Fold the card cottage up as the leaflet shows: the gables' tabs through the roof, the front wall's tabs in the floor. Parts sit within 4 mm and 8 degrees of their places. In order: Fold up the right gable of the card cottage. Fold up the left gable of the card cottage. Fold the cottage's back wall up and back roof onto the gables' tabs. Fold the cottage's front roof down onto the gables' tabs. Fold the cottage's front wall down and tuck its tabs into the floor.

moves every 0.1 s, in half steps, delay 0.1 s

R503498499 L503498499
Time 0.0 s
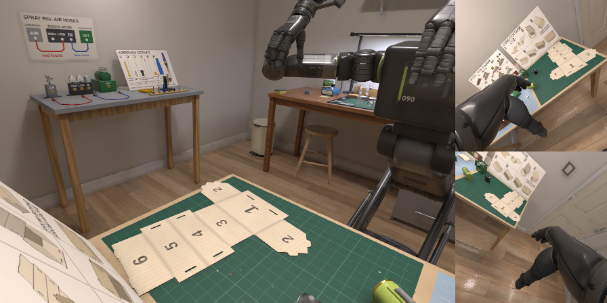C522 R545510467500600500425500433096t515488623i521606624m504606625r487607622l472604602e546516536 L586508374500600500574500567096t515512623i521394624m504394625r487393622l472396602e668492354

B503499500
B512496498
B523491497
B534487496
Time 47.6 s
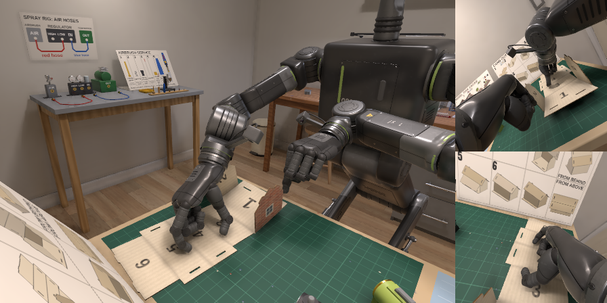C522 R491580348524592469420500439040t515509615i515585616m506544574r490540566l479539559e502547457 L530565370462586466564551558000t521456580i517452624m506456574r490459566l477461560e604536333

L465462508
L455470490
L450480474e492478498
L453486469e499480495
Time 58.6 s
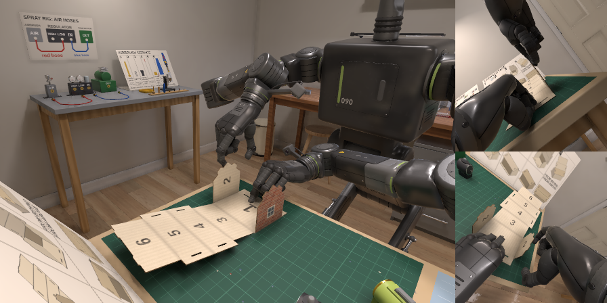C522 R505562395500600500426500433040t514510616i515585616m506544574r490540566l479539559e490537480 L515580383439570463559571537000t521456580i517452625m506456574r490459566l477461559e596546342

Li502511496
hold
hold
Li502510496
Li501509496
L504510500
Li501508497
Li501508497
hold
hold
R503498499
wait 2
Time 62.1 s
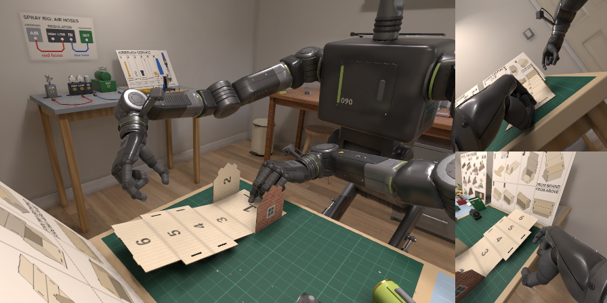C522 R462573374560576475461500408040t514510616i515585616m506544574r490540566l479539559e495540465 L515580383439570462559572537000t521456580i517452625m506456574r490459566l477461559e596546342

hold
hold
R502498501
Li502513495
Rt501499500i500500501
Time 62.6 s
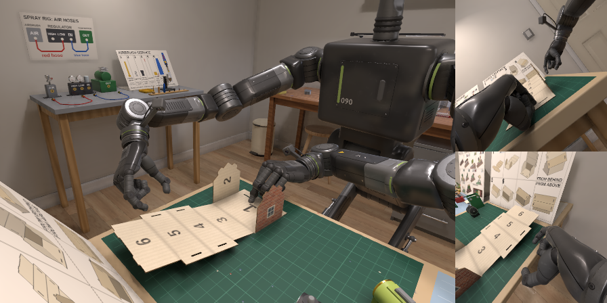C522 R462576374560576474461500408040t514510616i515585616m506544574r490540566l479539559e496542464 L515580383439570462559572537000t521456580i517452625m506456574r490459566l477461559e596546342

Rt501496504i499505505
Rt501489507i499513508 Li502511496
Rt498483507i500515507
Rt496484503i501511503
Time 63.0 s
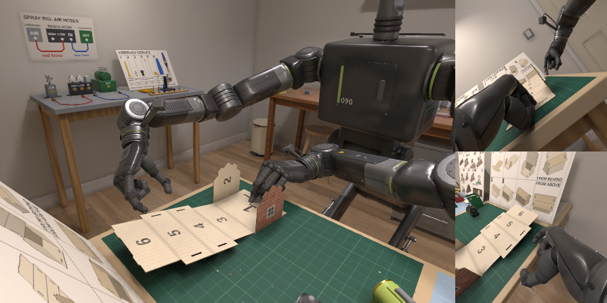C522 R462576374560576474461500408044t515507618i515588620m506544574r490540566l479539559e496542464 L515580383439570462559572537000t521456580i517453624m506456574r490459566l477461559e596546342

Rt501489501i501508500
Rt502495499
Rt502498500
hold
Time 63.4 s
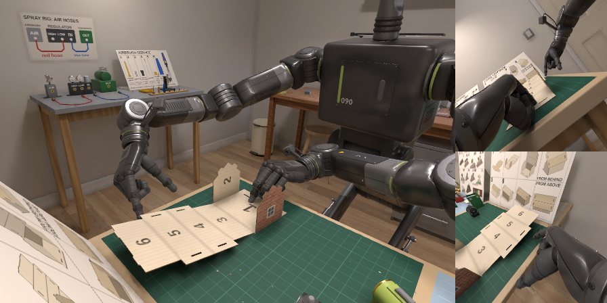C522 R462576374560576474461500408071t515488623i515605624m506544574r490540566l479539559e496542464 L515580383439570462559572537000t521456580i518452625m506456574r490459566l477461559e596546342

hold
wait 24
Li501511495
hold
hold
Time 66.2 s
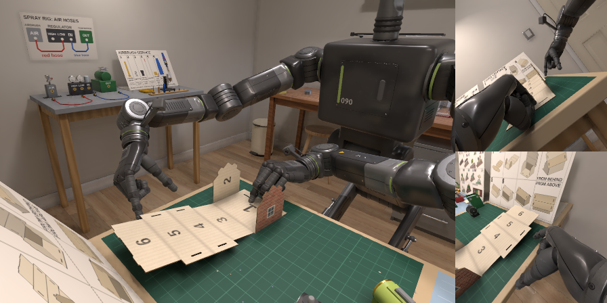C522 R462576374560576474461500408072t515488623i515606624m506544574r490540566l479539559e496542464 L515580383439570462559572537000t521456580i517452625m506456574r490459566l477461559e596546342

Li502512495
Li502511495
hold
Li503513495
Li501511496
hold
Li502512495
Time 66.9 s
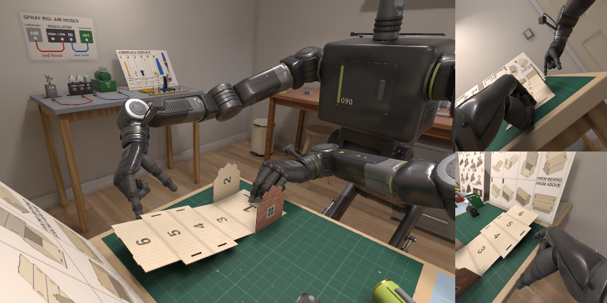C522 R462576374560576474461500408072t515488623i515606624m506544574r490540566l479539559e496542464 L515580383439570462559572537000t521456580i517452625m506456574r490459566l477461559e596546342

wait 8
Li502510496
hold
hold
Li500509496
Li500508496
Li501509496
Li501508496
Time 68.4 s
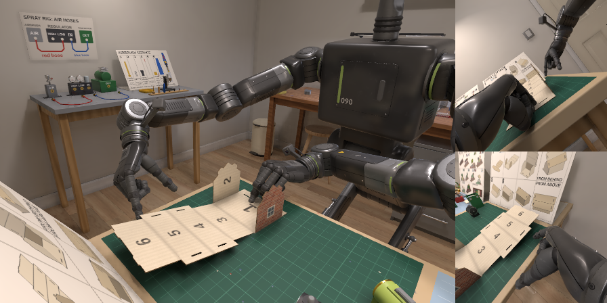C522 R462576374560576474461500408072t515488623i515606624m506544574r490540566l479539559e496542464 L515580383439570462559572537000t521456580i517452625m506456574r490459566l477461559e596546342

hold
Li500508496
Li499507497
Li499507498
Li502512496
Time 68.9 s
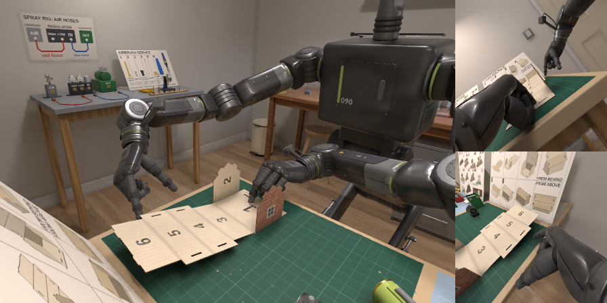C522 R462576374560576474461500408072t515488623i515606624m506544574r490540566l479539559e496542464 L515580383439570462559571537000t521456580i517450625m506456574r490459566l477461559e596546342

hold
Li502513495
hold
hold
hold
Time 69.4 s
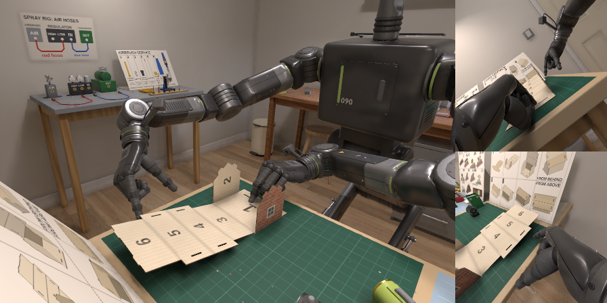C522 R462576374560576474461500408072t515488623i515606624m506544574r490540566l479539559e496542464 L515580383439570462559572537000t521456580i517452624m506456574r490459566l477461559e596546342

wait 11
R514500487
R525502477
R526494476497500494500
R518484485494500483500
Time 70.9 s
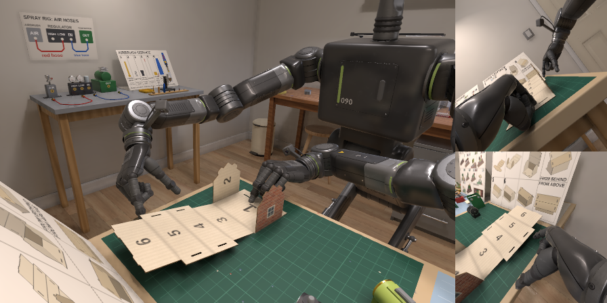C522 R465577371560576474461500408072t515488623i515606624m506544574r490540566l479539559e497543463 L515580383439570462559572537000t521456580i517452624m506456574r490459566l477461559e596546342

R513472494490500473500 Li502510495
R513464501486500469500
R519450507486500471500
R527438513490498478500 Li501508496
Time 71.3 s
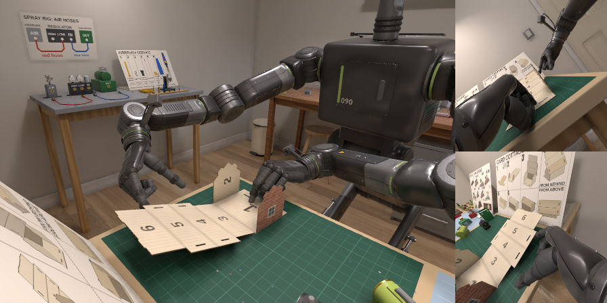C522 R468572370571563469460500408072t515488623i515605624m506544574r490540566l479539559e498542461 L515580383439570462559572537000t521456580i517452624m506456574r490459566l477461559e596546342

R534426522496498491500e485512554 Li500507497
R543422529502500501500e481508570 Li502511496
R552426537506500513500 Li500507498
R559432541509500521500i501501500 Li502512495
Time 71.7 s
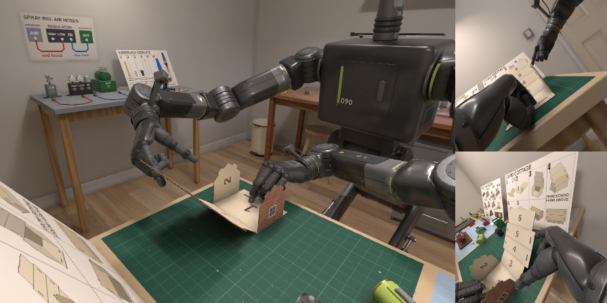C522 R476556375576557468460500408072t515488623i515605624m506544574r490540566l479539559e495545471 L515580383439570462559571537000t521456580i517452625m506456574r490459566l477461560e596546342

R565440547511498525500 Li502512495
R570450552512498528500
R572462555510498527500 Li502512495
R573474558509498524500i501499500
